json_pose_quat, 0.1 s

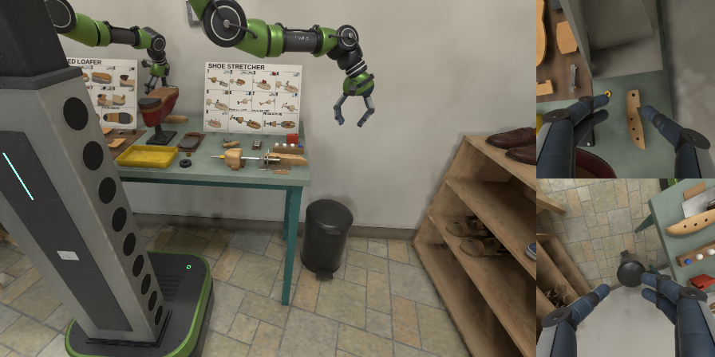R 235 -759 962, 0 -1 -100, 35 93 -1, 42, tips 0 -30 145, 12 29 146, -12 29 146. L 567 42 924, -16 30 -94, 95 -21 -23, 45, tips 0 32 146, 12 -31 146, -12 -31 146. Base. Camera -580 -518 1265, 83 3 -56, 5 -100 2
{"right": {"position": [0.235, -0.759, 0.962], "rotation": [0.001, 0.180, 0.984, -0.003], "gripper": 0.042, "thumb": [0.000, -0.030, 0.145], "index": [0.012, 0.029, 0.146], "middle": [-0.012, 0.029, 0.146]}, "left": {"position": [0.567, 0.042, 0.924], "rotation": [0.169, -0.778, -0.605, -0.028], "gripper": 0.045, "thumb": [0.000, 0.032, 0.146], "index": [0.012, -0.031, 0.146], "middle": [-0.012, -0.031, 0.146]}, "base": [0.000, 0.000, 0.000]}

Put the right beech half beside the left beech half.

{"right": {"thumb": [0.000, -0.029, 0.145], "index": [0.012, 0.028, 0.146]}, "left": {"position": [0.568, 0.041, 0.920], "rotation": [0.167, -0.779, -0.604, -0.024], "thumb": [0.000, 0.032, 0.145]}}
